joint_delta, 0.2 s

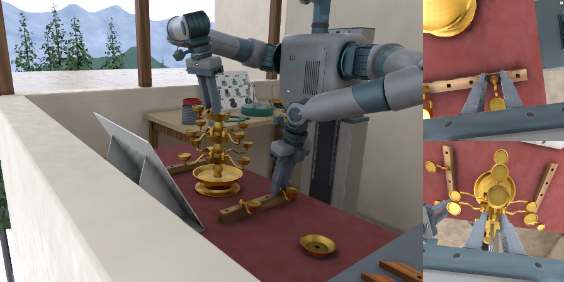R joints 104 13 -94 85 -63 94 -108, 561 3 279, -25 0 -97, -1 -100 0, 28. L joints 91 53 -115 130 -103 57 -12, 442 194 48, 0 -26 -97, -100 1 0, 28. Torso joints 654. Base. Camera 1184 852 463, -57 -78 -26, -81 59 1

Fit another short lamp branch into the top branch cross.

R514499509481513520495500 L500500500499502500499472
